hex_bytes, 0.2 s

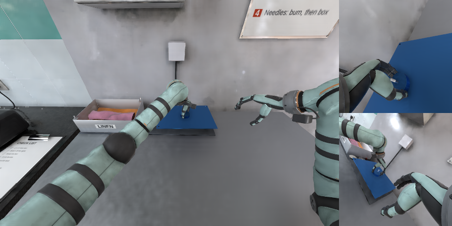R 278 260 328, -26 94 21, -39 -30 87, 62, tips 13 2 105, 18 77 105, 3 77 105. L 84 380 492, 0 100 0, -46 0 -89, 44, tips 13 -11 105, 18 -68 105, 3 -67 105. Base. Head 1 27. Camera 447, 0 61 79, 100 1 0

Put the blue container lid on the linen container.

8008008008008008003AD8008008008008008008008008007CE83471C800800800A34800800800800800800800800800800800800800800
